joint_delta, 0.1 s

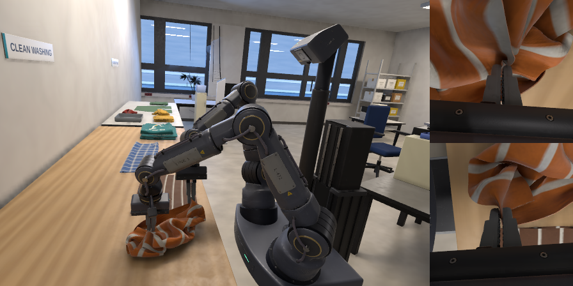R joints -21 12 -5 117 4 50 104, 361 -77 875, 0 37 -93, 100 1 0, 4. L joints -41 45 -27 86 13 56 -77, 497 -2 826, 0 -21 -98, 100 1 0, 2. Torso joints 377. Base. Camera 461 694 1318, -21 -94 -28, -98 20 7

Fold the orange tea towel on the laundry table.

R500500500500500500500498 L500504502502501495501499 B500500500
